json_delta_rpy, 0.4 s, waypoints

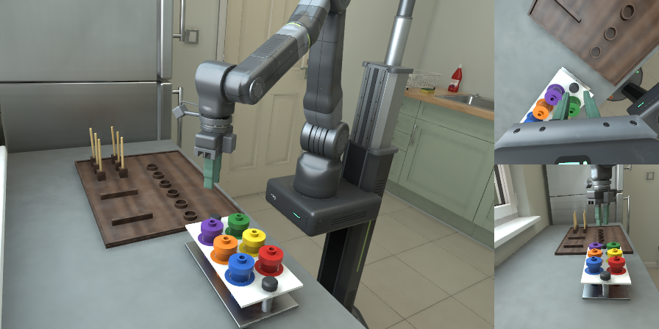R 502 128 163, 0 1 -100, -72 -69 -1, 26. Base. Camera 836 800 523, -49 -78 -39, -86 50 9

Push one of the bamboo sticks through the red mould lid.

{"arm": {"position": {"x": 40.1, "y": -147.3, "z": 10.8}, "rotation": {"roll": -0.4, "pitch": -0.1, "yaw": 0.0}}, "base": {"forward": 0.0, "left": -0.1, "turn_left": 0.0}}
